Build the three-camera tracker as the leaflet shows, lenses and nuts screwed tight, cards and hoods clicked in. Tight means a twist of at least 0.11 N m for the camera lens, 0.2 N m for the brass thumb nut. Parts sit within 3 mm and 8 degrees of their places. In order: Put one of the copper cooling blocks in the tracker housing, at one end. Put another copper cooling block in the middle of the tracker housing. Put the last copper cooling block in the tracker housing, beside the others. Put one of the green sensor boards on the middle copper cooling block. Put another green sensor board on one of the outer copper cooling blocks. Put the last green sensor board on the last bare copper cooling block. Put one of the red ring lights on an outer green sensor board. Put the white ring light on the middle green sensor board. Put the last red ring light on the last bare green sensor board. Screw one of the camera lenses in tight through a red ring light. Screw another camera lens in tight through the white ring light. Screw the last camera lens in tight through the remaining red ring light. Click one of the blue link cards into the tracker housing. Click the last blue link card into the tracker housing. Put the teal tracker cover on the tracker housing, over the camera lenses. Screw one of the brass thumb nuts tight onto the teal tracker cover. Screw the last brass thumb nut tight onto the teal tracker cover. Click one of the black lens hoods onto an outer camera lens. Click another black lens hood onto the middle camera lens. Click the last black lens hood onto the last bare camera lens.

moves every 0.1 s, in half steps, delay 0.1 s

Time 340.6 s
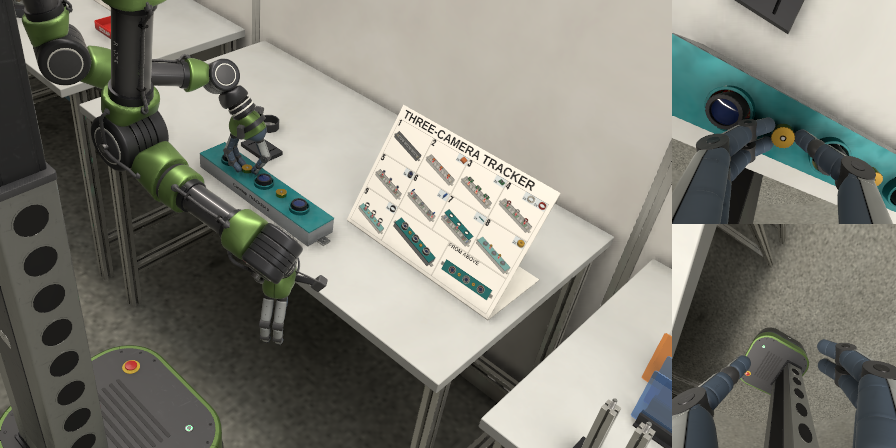C540 R491759486500600500485500401073t500454645i512544647m488545646e422687522 L465769621500600500592500461021t500520645i512482647m488482646e373688594

L496500499500604500500t500494498i500504499m500503499
L497500497500628500500t500481492i500513495m500513495
L497500497500644500500t500469483i500521489m500521490
L497500497499650501500t500466480i500524487m500524488
L496498499499652501500t500468481i500524488m500525488
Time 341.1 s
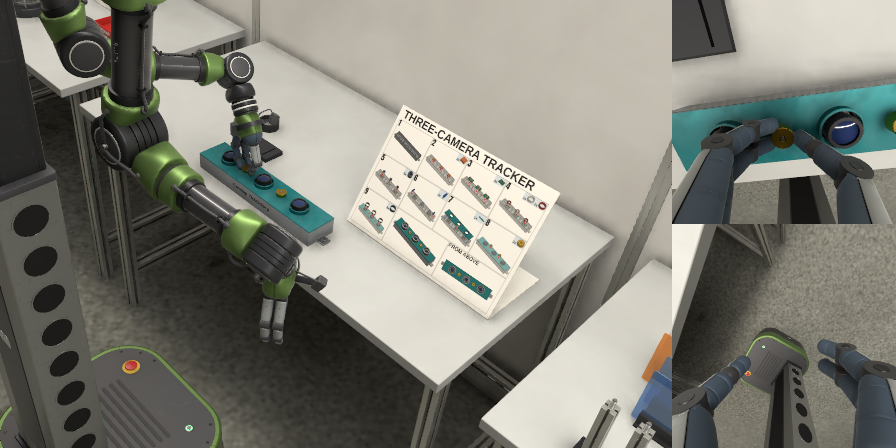C540 R491759486500600500485500401073t500454645i512544647m488545646e422687522 L465769620500600501552501415016t500518645i512485646m488484646e384685600

L494498500499654501500t500469482i500523489
L494498500499654501500
L496498501499654504500
L496498501500652503500
L494498503500652503500
